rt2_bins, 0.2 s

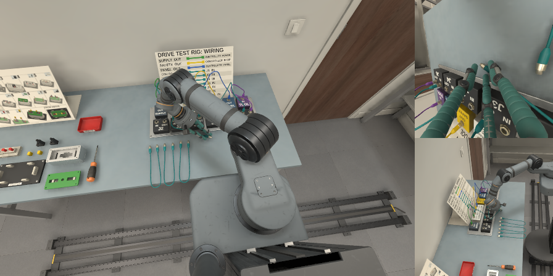R 487 96 31, -21 -59 -78, -69 65 -31, 31. Base. Head -8 62. Camera 3 160 908, 46 -7 -88, -14 -99 0

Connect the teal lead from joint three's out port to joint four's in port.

0 128 127 125 128 130 128 255 128 128 128 128 128
